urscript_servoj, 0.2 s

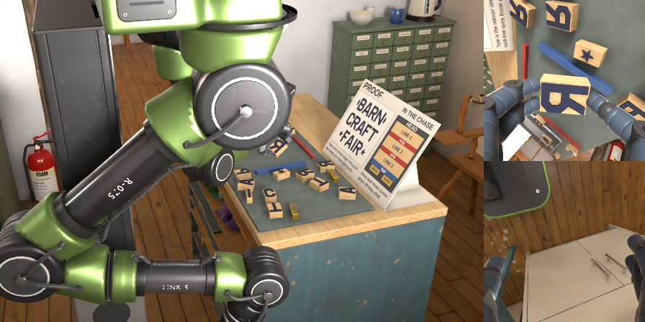R joints 10 -58 142 -1 -107 -3, 108 -225 96, 27 -3 -96, 96 -11 27, 126, tips 0 -75 146, 12 74 147, -12 74 147. L joints 38 9 101 -19 -111 -19, 448 576 135, 40 46 -79, -82 -20 -53, 45, tips 0 31 145, 12 -31 147, -12 -31 147. Torso joints 755. Base. Camera -107 -836 876, 26 85 -47, 95 -30 -1
servoj([0.1716, -1.0197, 2.4703, -0.0231, -1.8740, -0.0566]) # right
rq_move(0) # right
set_thumb([0.000, -0.075, 0.146]) # right
set_index([0.012, 0.074, 0.147]) # right
set_middle([-0.012, 0.074, 0.147]) # right
servoj([0.6709, 0.1508, 1.7602, -0.3376, -1.9303, -0.3340]) # left
rq_move(164) # left
set_thumb([0.000, 0.031, 0.145]) # left
set_index([0.012, -0.031, 0.147]) # left
set_middle([-0.012, -0.031, 0.147]) # left
set_torso([0.755])
set_base([0.000, 0.000, 0.0000])

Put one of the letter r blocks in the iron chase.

servoj([0.1680, -1.0195, 2.4702, -0.0217, -1.8743, -0.0529]) # right
servoj([0.7676, 0.1883, 1.7291, -0.0579, -1.9402, 0.0425]) # left
rq_move(194) # left
set_thumb([0.000, 0.020, 0.143]) # left
set_index([0.012, -0.022, 0.145]) # left
set_middle([-0.012, -0.022, 0.145]) # left
